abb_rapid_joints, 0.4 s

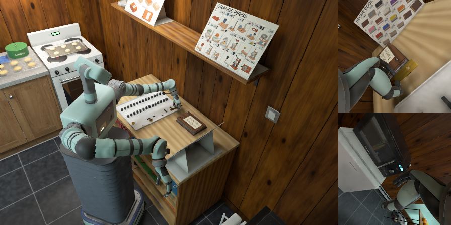R joints 123 61 -117 95 113 -98 111, 533 -296 398, -16 -25 -95, 82 -57 1, 55, tips 13 6 105, 18 73 105, 4 74 106. L joints 2 53 28 53 110 -94 -53, 313 643 68, 0 0 -100, -85 52 0, 7, tips 14 -24 91, 15 -50 91, 5 -37 56. Torso joints 338. Base. Camera 742 -889 1391, -23 72 -65, 94 33 3
T_ROB_R: MoveAbsJ [122.7,60.9,-117.2,94.6,112.8,-97.8,111.1], vmax, fine, tool0;
T_ROB_R: g_MoveTo 54.7;
T_ROB_R: Set_thumb [12.9,6.0,104.5];
T_ROB_R: Set_index [17.6,73.1,105.5];
T_ROB_R: Set_middle [3.8,73.5,105.6];
T_ROB_L: MoveAbsJ [1.7,52.8,28.5,53.1,109.8,-94.0,-53.3], vmax, fine, tool0;
T_ROB_L: g_MoveTo 6.7;
T_ROB_L: Set_thumb [14.3,-24.3,90.6];
T_ROB_L: Set_index [15.2,-50.1,91.1];
T_ROB_L: Set_middle [5.3,-37.1,55.6];
Set_torso [338.5];
Set_base [0.0,0.0,0.0];

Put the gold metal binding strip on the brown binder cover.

T_ROB_R: g_MoveTo 54.9;
T_ROB_R: Set_thumb [12.9,5.8,104.5];
T_ROB_R: Set_index [17.6,73.3,105.5];
T_ROB_R: Set_middle [3.8,73.7,105.7];
T_ROB_L: MoveAbsJ [7.9,51.9,24.3,52.2,106.0,-91.3,-50.1], vmax, fine, tool0;
T_ROB_L: g_MoveTo 0.0;
T_ROB_L: Set_thumb [15.7,-32.3,88.4];
T_ROB_L: Set_index [16.1,-43.9,89.2];
T_ROB_L: Set_middle [5.4,-37.8,54.0];
Set_base [0.1,-0.1,0.0];
